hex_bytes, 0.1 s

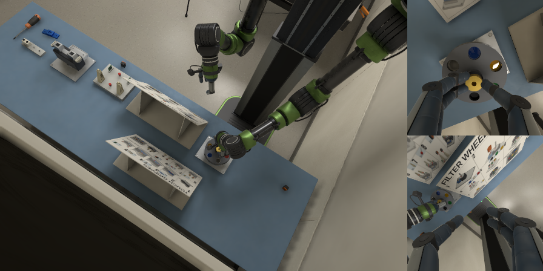R 115 940 564, 0 100 0, -30 0 95, 41, tips 0 -30 145, 12 29 147, -12 29 147. L 211 1215 375, 0 100 -2, -40 1 92, 19, tips 0 18 144, 12 -18 146, -12 -18 146. Base. Camera 1328, 10 93 34, 99 -11 0

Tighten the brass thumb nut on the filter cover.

800800800800800800AB18008008008008008008008008008067FB8017F280EAC6F6D800800800800800800800800800800800800
